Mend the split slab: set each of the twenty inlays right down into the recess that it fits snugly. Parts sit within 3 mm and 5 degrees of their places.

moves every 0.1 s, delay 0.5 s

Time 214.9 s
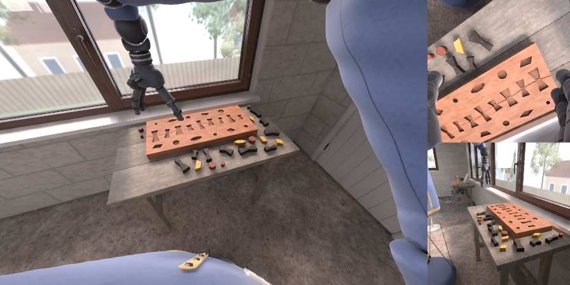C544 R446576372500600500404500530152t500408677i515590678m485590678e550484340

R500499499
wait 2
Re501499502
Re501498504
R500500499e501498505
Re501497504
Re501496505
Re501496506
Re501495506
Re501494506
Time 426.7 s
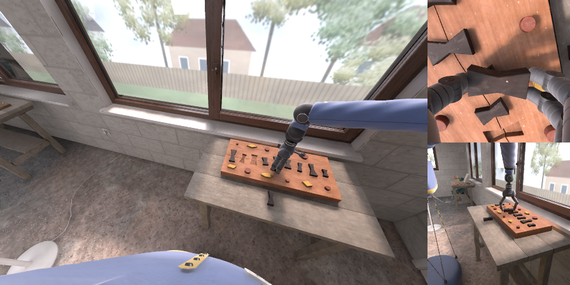C544 R595673380500600500438500421078t500448676i515549678m485549678e661539310

R490506505e493506506
R497511501e496510504
R499510499501500500500
R499505500
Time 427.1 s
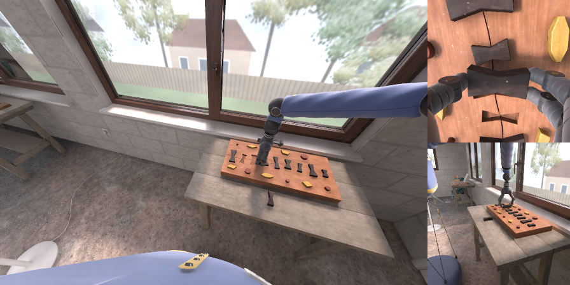C544 R572672394500600500464500407078t500448676i515549678m485549678e642538327

R499501500
hold
hold
hold
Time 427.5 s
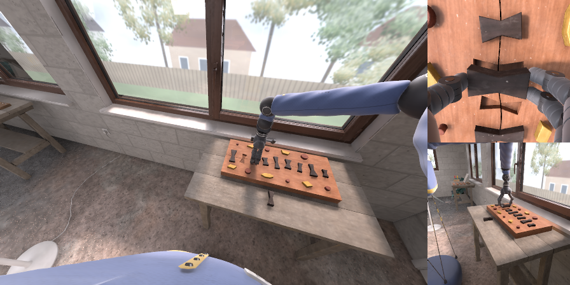C544 R566676398500600500471500404078t500448676i515549678m485549678e636540332

hold
R500498499
hold
hold
hold
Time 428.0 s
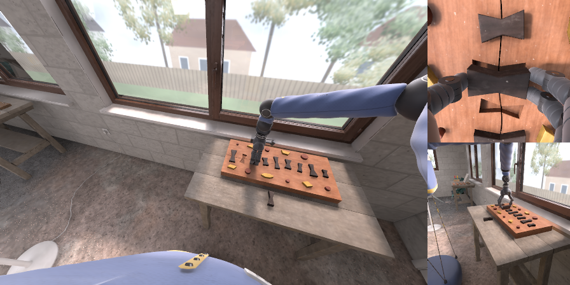C544 R566677398500600500471500404078t500448676i515549678m485549678e636541332

R500499499500500502500
R502501499501500505500
R503502498501500505500
R502502498501500504500
R499502499
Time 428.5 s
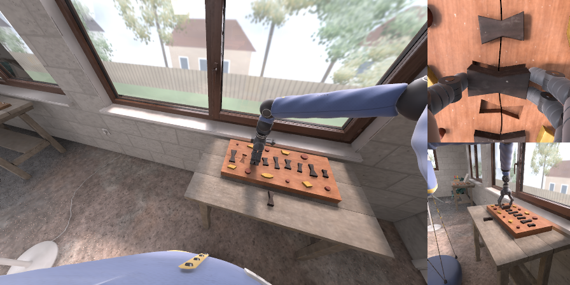C544 R567677398500600500471500404078t500448676i515549678m485549678e637541332

R498501499
R499500499
R500500499500500498500
R500500499499500496500
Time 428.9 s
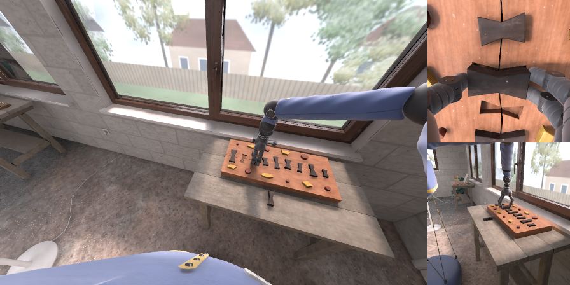C544 R568678398494600501471500404078t500448676i515549678m485549678e642543328

R498500500499500495500
R498500500499500495500
R498500500
hold
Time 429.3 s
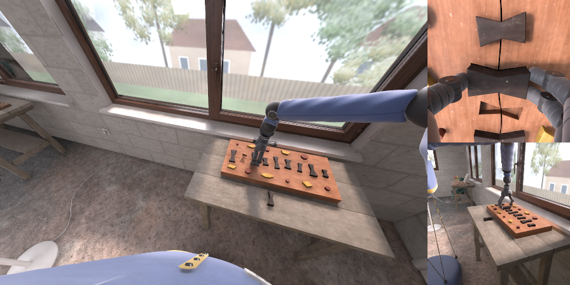C544 R568679397493600502471500404078t500448676i515549678m485549678e642543328

R499499499
hold
hold
R499500500t500509499i500493499m500493499
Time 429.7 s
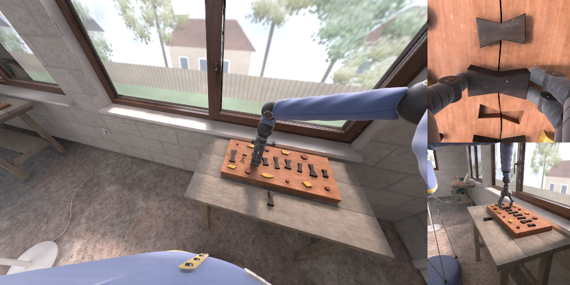C544 R568680397500600500472500404078t500448676i515549678m485549678e637543331

R499501500t500501500i500499500m500499500
Rt500499500i500501500m500501500
Rt500497500i500502500m500502500
R499499499500500500500t500496500i500503500m500503500
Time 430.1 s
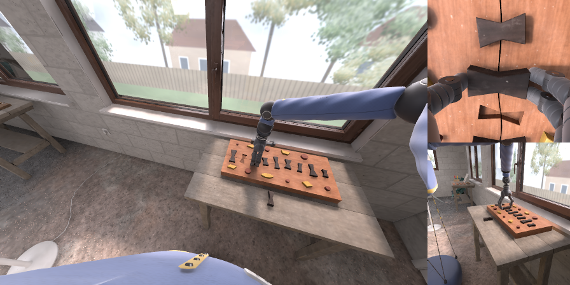C544 R567680397500600500472500404078t500448676i515549678m485549678e637543332

R499497499t500493500i500508500m500507500
R500491498t500493500i500510500m500510500
R500486494i500507500m500507500
R503484481t500498500i500503500m500503500
R507486465
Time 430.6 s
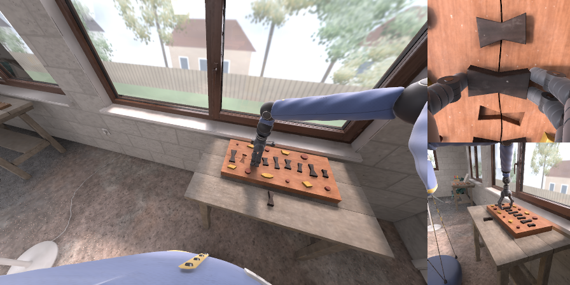C544 R568680398500600500472500404083t500446676i515551678m485551678e637543332

R511490449500501500500e530492475
R512496437
R511499432499501500500
R511501432499501500500e533503468
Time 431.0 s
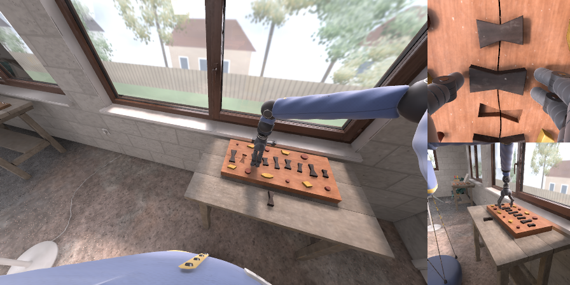C544 R568677395500600500472500404099t500439677i515560678m485560678e640540329

R510503433499501500500e530504469
R508505436499501500500e525507472
R506511447499501500500e519511478
R504516460
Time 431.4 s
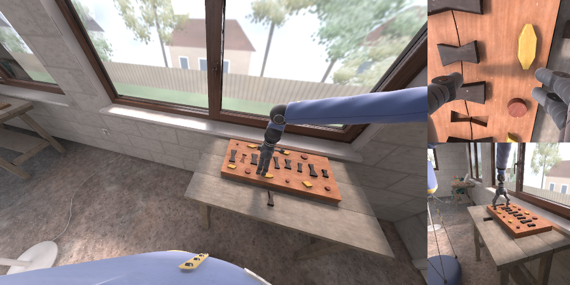C544 R573673372500600501471501404099t500439677i515560678m485560678e655538316

R502513477
R500507492
R499502499
hold
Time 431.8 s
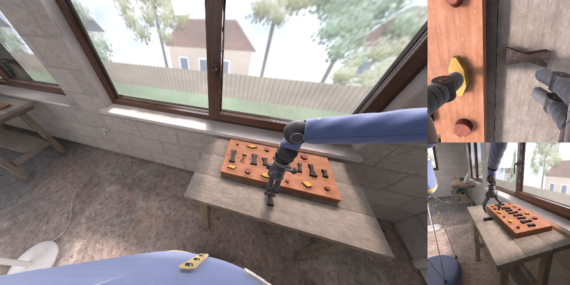C544 R577675347500600501469501405099t500439677i515560678m485560678e664539307

hold
R500505500t500506500i500496500m500496500
R501512501500501500500i500495500m500495500
R501514501i500495500m500495500
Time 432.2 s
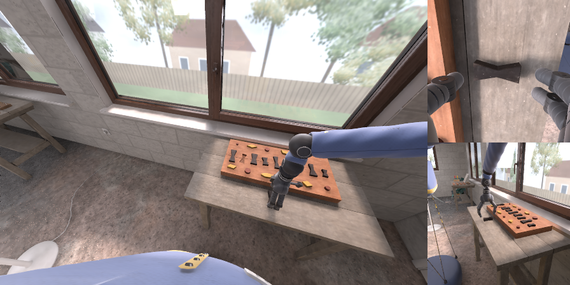C544 R578681336500600501469501405099t500439677i515560678m485560678e667544303

R501513500i500495500m500495500
R500509500i500495500m500495500
R499506499t500501500i500495500m500495500
R499503499t500504500i500495500m500495500
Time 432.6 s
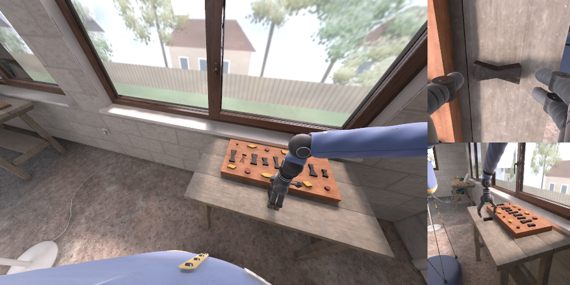C544 R579683336500600500468500405094t500441677i515559678m485558678e667546303

Rt500505500i500495500m500495500
Rt500505500i500495500m500495500
R500498500t500505500i500495500m500495500
Rt500501500i500495500m500495500
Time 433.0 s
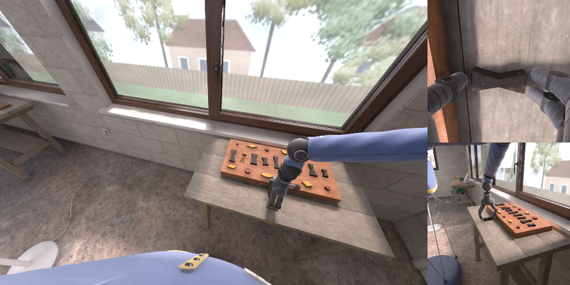C544 R579688336500600500468500405086t500444677i515553678m485553678e667549303

Rt500503500i500498500m500498500
Rt500509499i500495499m500494499
Rt500516498i500491499m500491499
R499497499t500517498i500489499m500489499
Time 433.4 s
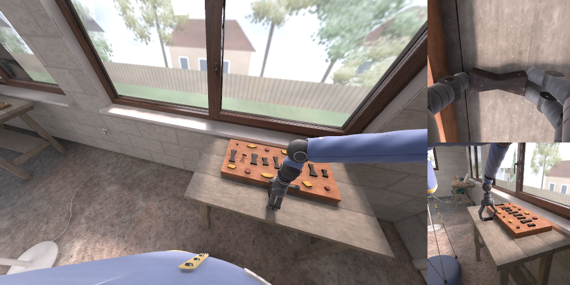C544 R579689336500600500468500405077t500449677i515548678m485548678e667550303

R499495500t500517498i500487499m500487499
R498487501i500487498m500487498e499490501
R496478504
R490467515
R485462527500501500500
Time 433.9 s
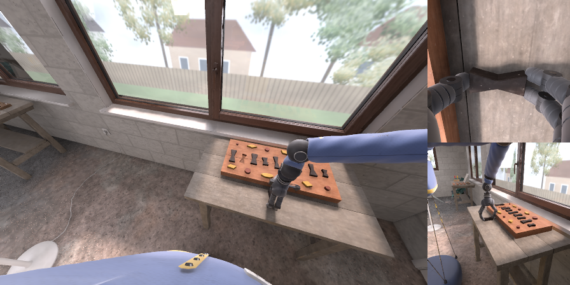C544 R580689336500600500468500405073t500450676i515546678m485546678e667550303

R480469540499502499500
R477483550499502499500e471488531
R475494555500502500500e467495533
R474498555501502500500
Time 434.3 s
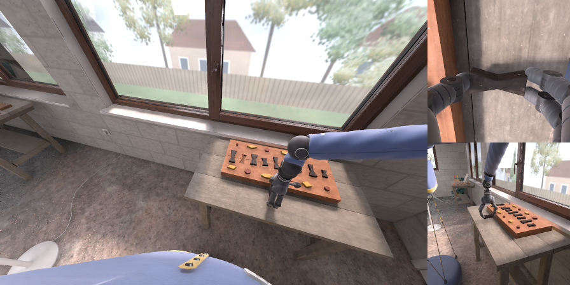C544 R579683338499600500468500405072t500451676i515546678m485546678e667546303

R474499554501502500500
R474498553501502500500
R474498552501502500500
R473499551501502500500e461503528
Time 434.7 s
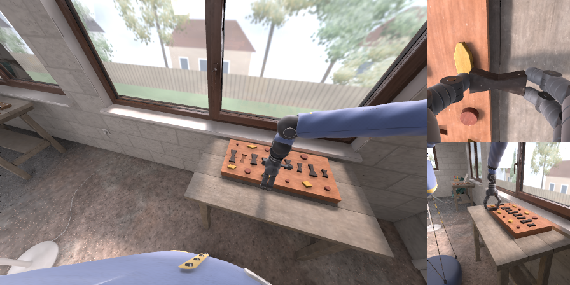C544 R570672357500600499465499406072t500451676i515546678m485546678e658537313

R476506545e463506525
R481511537502501499500e472514519
R489511523e482514512
R496507510501501500500e492508505
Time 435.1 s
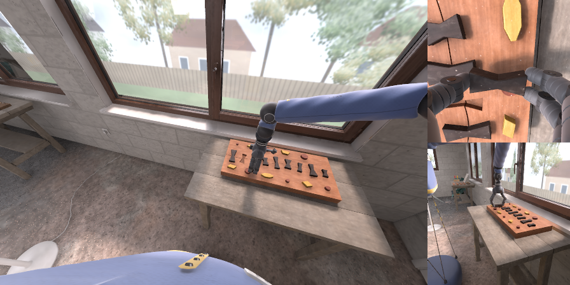C544 R558671384500600499462499407072t500451676i515546678m485546678e639539330

R499503502
hold
hold
R498499499501500500500
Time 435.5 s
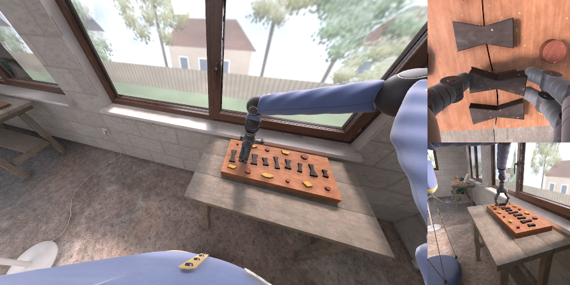C545 R550676400500600499460499408072t500451676i515546678m485546678e625542339

hold
R499499499
R501501498501500502500
R501503496502500504500
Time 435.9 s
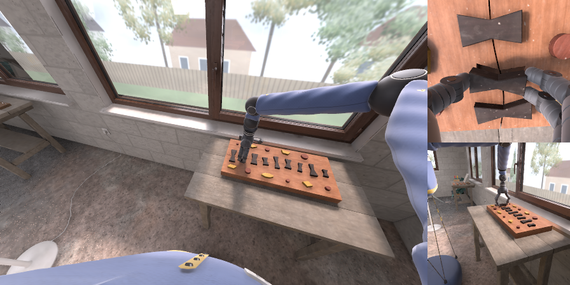C544 R550676401500600500460500408072t500451676i515546678m485546678e625542339

R501503495502499505500
R501502497502499504500
R500502499
R499501499
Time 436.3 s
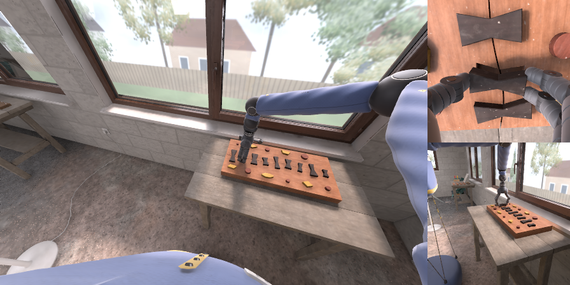C544 R550676401499600501460500408072t500451676i515546678m485546678e627543338

R499500499
R499500499
R500500499499500498500
R499500500498500496500
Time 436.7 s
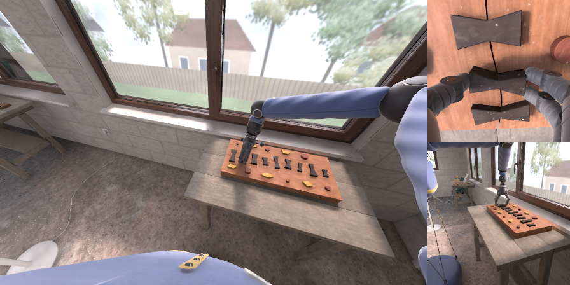C544 R550678400493600503461500408072t500451676i515546678m485546678e631545336

R497501500498500495500
hold
R499500500
hold
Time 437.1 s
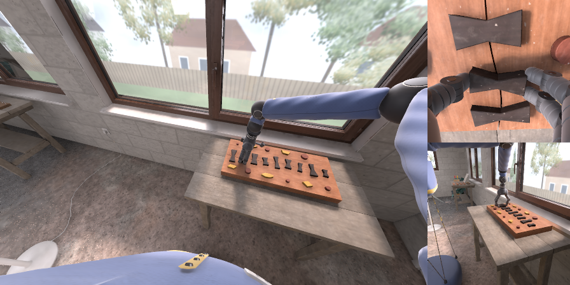C544 R550679400494600503461500408072t500451676i515546678m485546678e631545336

hold
R499499499500500499500t500515498i500489499m500489499
R498500499t500507500i500495500m500495500
Rt500499500i500501500m500501500
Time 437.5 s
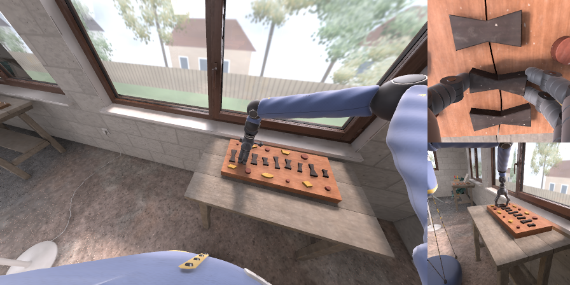C544 R550679400498600501461500408072t500451676i515546678m485546678e627545338

Rt500498500i500502500m500502500
Rt500498500i500503500m500503500
R499498499t500497500i500504500m500504500
R501489497t500492500i500511500m500510500
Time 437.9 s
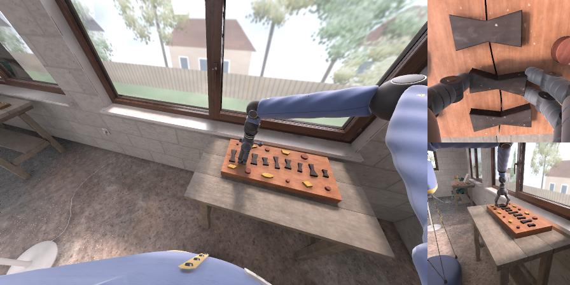C544 R550680400499600501461500408073t500451677i515546678m485546678e626545339

R503477494t500493500
R508461489t500496500i500506500m500506500
R513449484e518466485
R514443483499500499500
R512445485
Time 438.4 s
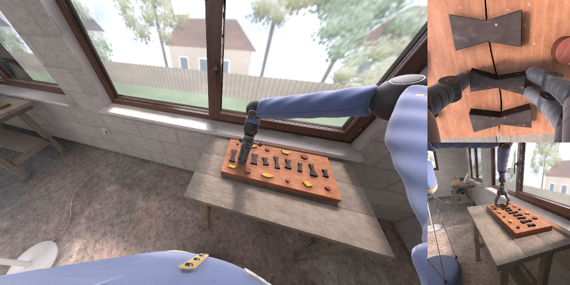C544 R550680400499600501461500408079t500447677i515549678m485549678e626545339

R507461489
R503479494
R500492497
R499497499
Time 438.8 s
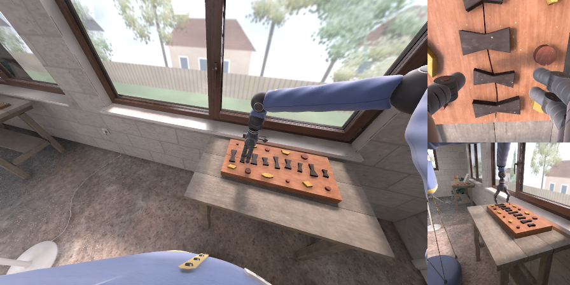C544 R554665395499600501461501408093t500441677i515557678m485557678e633534333

hold
hold
hold
hold
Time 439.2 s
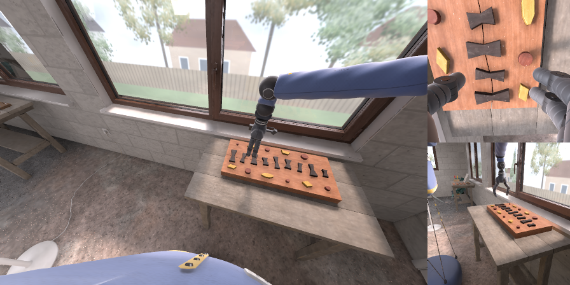C544 R558647391500600501461501408093t500441677i515557678m485557678e638524328

hold
hold
hold
hold
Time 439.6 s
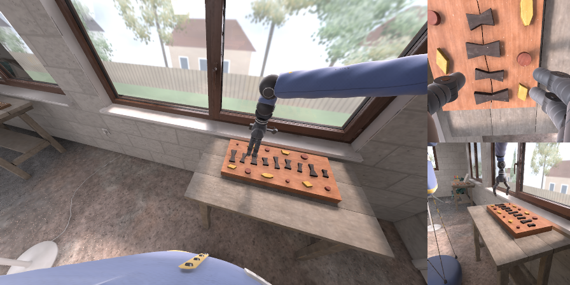C544 R558647391500600500461500408093t500441677i515557678m485557678e638524328

hold
hold
hold
hold
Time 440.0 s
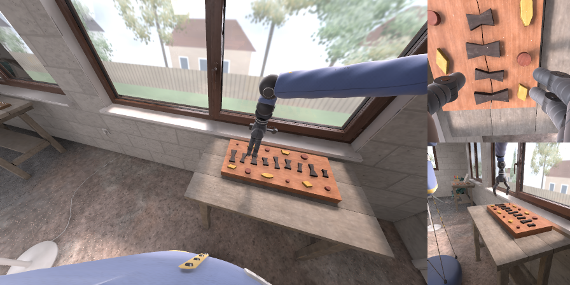C544 R558647391500600500461500408093t500441677i515557678m485557678e638524328

hold
hold
hold
hold
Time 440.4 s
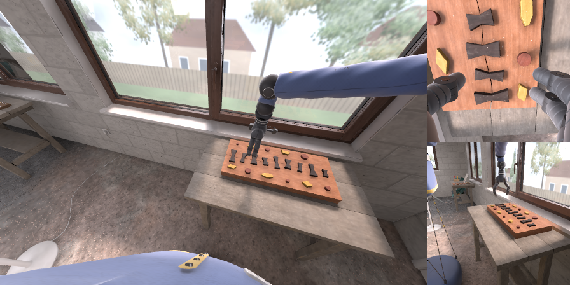C544 R558647391500600500461500408093t500441677i515557678m485557678e638524328

done
